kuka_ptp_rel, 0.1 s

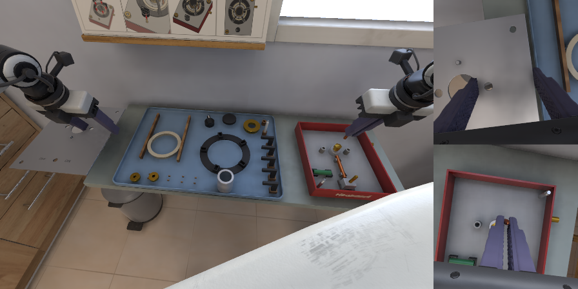R joints 27 113 -48 121 -95 50 -133, 354 -519 107, 29 -13 -95, -42 -91 0, 7. L joints 90 32 -98 73 -93 65 -163, 632 169 90, 28 -14 -95, -44 -90 0, 81. Torso joints 334. Base. Head -20 52. Camera 141 -26 516, 58 -21 -79, -34 -94 0

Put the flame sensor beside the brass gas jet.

R: PTP_REL {A1 0.23, A2 1.09, A3 -2.04, A4 0.27, A5 0.01, A6 -1.94, A7 -0.65}
R: GRIP(4.9)
L: PTP_REL {A1 0.02, A2 0.02, A3 0.00, A4 0.06, A5 -0.02, A6 0.00, A7 0.04}
L: GRIP(71.4)
